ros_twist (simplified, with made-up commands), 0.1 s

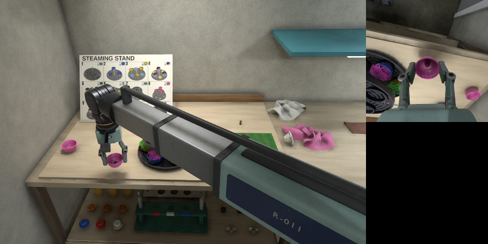R 763 -246 878, 0 0 -100, 82 57 0, 52. Base. Camera 272 268 1456, 35 -76 -55, -91 -40 -3

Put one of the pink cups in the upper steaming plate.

twist: {linear: {x: -0.211, y: -0.143, z: 0.110}, angular: {x: 0.00, y: -0.01, z: -0.05}}
gripper: {position: 0.049}
cmd_vel: {linear: {x: 0.000, y: 0.000}, angular: {z: 0.00}}
